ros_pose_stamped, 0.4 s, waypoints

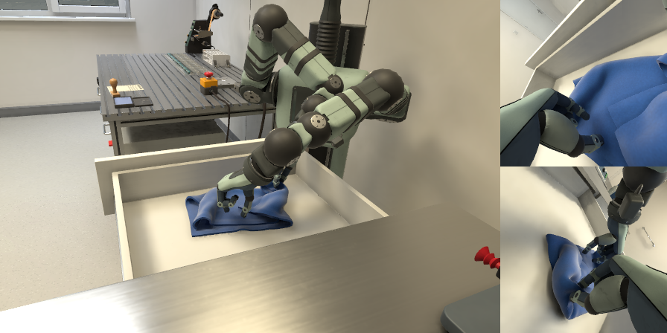R 457 3 812, 12 -13 -98, 93 -33 16, 0, tips 12 34 104, 13 48 105, 6 38 53, -8 36 47. L 588 -53 797, -1 0 -100, 0 100 0, 16, tips 13 -19 105, 13 -59 105, 6 -36 62, -8 -34 56. Camera 1155 200 1221, -83 -32 -45, -38 92 4
right_pose: {position: {x: 0.4571, y: 0.0031, z: 0.8119}, orientation: {x: 0.816, y: 0.571, z: 0.012, w: 0.088}}
right_gripper: {position: 0.0000}
right_thumb: {thumb_x: 0.0121, thumb_y: 0.0338, thumb_z: 0.1038}
right_index: {index_x: 0.0134, index_y: 0.0482, index_z: 0.1054}
right_middle: {middle_x: 0.0056, middle_y: 0.0381, middle_z: 0.0525}
right_ring: {ring_x: -0.0084, ring_y: 0.0358, ring_z: 0.0473}
left_pose: {position: {x: 0.5875, y: -0.0526, z: 0.7966}, orientation: {x: 0.000, y: -1.000, z: 0.002, w: 0.003}}
left_gripper: {position: 0.0157}
left_thumb: {thumb_x: 0.0126, thumb_y: -0.0193, thumb_z: 0.1048}
left_index: {index_x: 0.0131, index_y: -0.0590, index_z: 0.1050}
left_middle: {middle_x: 0.0056, middle_y: -0.0363, middle_z: 0.0622}
left_ring: {ring_x: -0.0082, ring_y: -0.0341, ring_z: 0.0559}

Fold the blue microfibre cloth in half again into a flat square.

right_pose: {position: {x: 0.4572, y: 0.0030, z: 0.8119}, orientation: {x: 0.816, y: 0.572, z: 0.013, w: 0.088}}
right_thumb: {thumb_x: 0.0183, thumb_y: 0.0686, thumb_z: 0.0819}
right_index: {index_x: 0.0213, index_y: 0.0139, index_z: 0.0822}
right_middle: {middle_x: 0.0056, middle_y: 0.0382, middle_z: 0.0525}
right_ring: {ring_x: -0.0083, ring_y: 0.0351, ring_z: 0.0479}
left_pose: {position: {x: 0.5878, y: -0.0529, z: 0.7935}, orientation: {x: 0.000, y: -1.000, z: 0.002, w: 0.003}}
left_gripper: {position: 0.0158}
left_thumb: {thumb_x: 0.0128, thumb_y: -0.0193, thumb_z: 0.1049}
left_index: {index_x: 0.0131, index_y: -0.0592, index_z: 0.1050}
left_middle: {middle_x: 0.0056, middle_y: -0.0363, middle_z: 0.0628}
left_ring: {ring_x: -0.0082, ring_y: -0.0342, ring_z: 0.0559}
